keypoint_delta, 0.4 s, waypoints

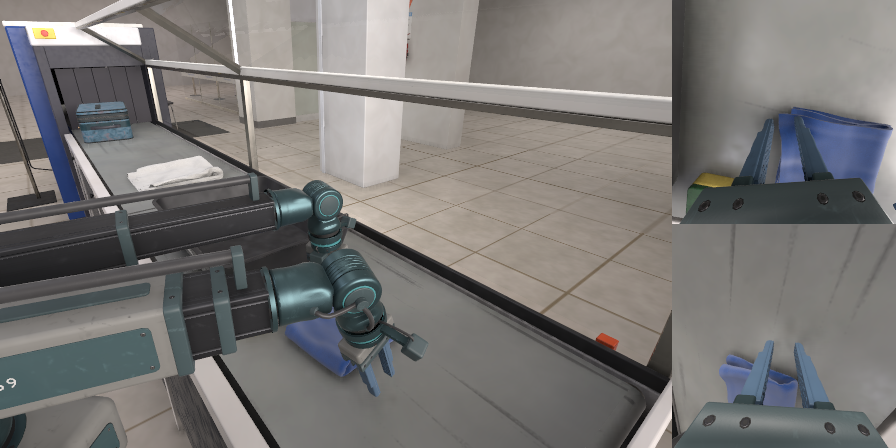R 69 491 453, 23 94 23, -65 33 -68, 30. L -14 503 694, 7 100 6, 85 -3 -53, 30. Camera 529, 0 42 91, 100 1 0

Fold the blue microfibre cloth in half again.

R500500500 L500500499493500505506499497
